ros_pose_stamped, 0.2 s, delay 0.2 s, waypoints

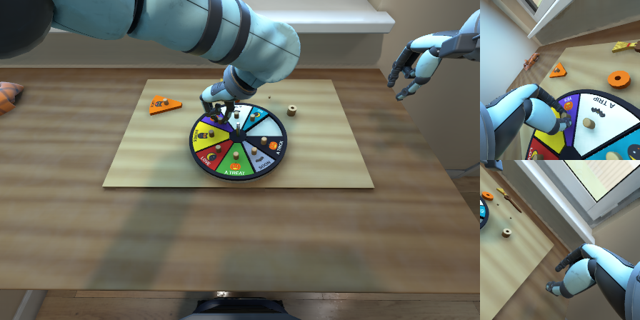R 579 -293 923, 0 1 -100, 100 0 0, 14, tips 13 21 105, 13 58 106, 5 37 62. L 600 48 821, 0 1 -100, -23 -97 0, 2, tips 13 -28 104, 14 -48 105, 6 -38 53. Base. Head 0 35. Camera 269 -2 1155, 54 0 -84, 0 -100 0
right_pose: {position: {x: 0.5792, y: -0.2926, z: 0.9227}, orientation: {x: -0.705, y: -0.709, z: -0.003, w: 0.001}}
right_gripper: {position: 0.0135}
right_thumb: {thumb_x: 0.0129, thumb_y: 0.0210, thumb_z: 0.1047}
right_index: {index_x: 0.0132, index_y: 0.0576, index_z: 0.1060}
right_middle: {middle_x: 0.0051, middle_y: 0.0367, middle_z: 0.0622}
left_pose: {position: {x: 0.6000, y: 0.0479, z: 0.8206}, orientation: {x: -0.994, y: 0.114, z: 0.001, w: 0.003}}
left_gripper: {position: 0.0020}
left_thumb: {thumb_x: 0.0132, thumb_y: -0.0280, thumb_z: 0.1042}
left_index: {index_x: 0.0136, index_y: -0.0476, index_z: 0.1055}
left_middle: {middle_x: 0.0058, middle_y: -0.0377, middle_z: 0.0532}
base: {forward: 0.0000, left: 0.0000, turn_left: 0.000}
head: {pan: 0.001, tilt: 0.619}

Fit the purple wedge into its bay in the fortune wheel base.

right_pose: {position: {x: 0.5792, y: -0.2919, z: 0.9227}, orientation: {x: -0.704, y: -0.710, z: -0.002, w: 0.000}}
right_gripper: {position: 0.0137}
right_thumb: {thumb_x: 0.0130, thumb_y: 0.0208, thumb_z: 0.1047}
right_index: {index_x: 0.0132, index_y: 0.0577, index_z: 0.1059}
right_middle: {middle_x: 0.0047, middle_y: 0.0370, middle_z: 0.0615}
left_pose: {position: {x: 0.6002, y: 0.0483, z: 0.8208}, orientation: {x: -0.994, y: 0.108, z: 0.002, w: 0.001}}
left_gripper: {position: 0.0140}
left_thumb: {thumb_x: 0.0130, thumb_y: -0.0198, thumb_z: 0.1043}
left_index: {index_x: 0.0125, index_y: -0.0595, index_z: 0.1054}
left_middle: {middle_x: 0.0058, middle_y: -0.0378, middle_z: 0.0569}
base: {forward: 0.0000, left: -0.0001, turn_left: -0.001}
